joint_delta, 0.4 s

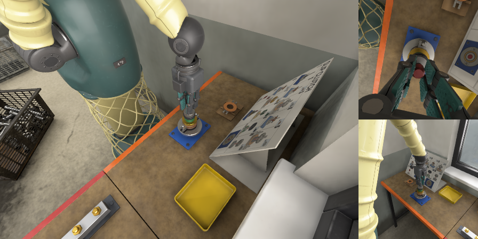R joints 157 -10 23 116 -1 -39 114, 600 22 166, 0 0 -100, 100 3 0, 18. Torso joints 606. Base. Camera 874 -261 588, -47 40 -79, 71 70 -7

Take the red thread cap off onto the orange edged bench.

R505501501499501493499492 B500500500
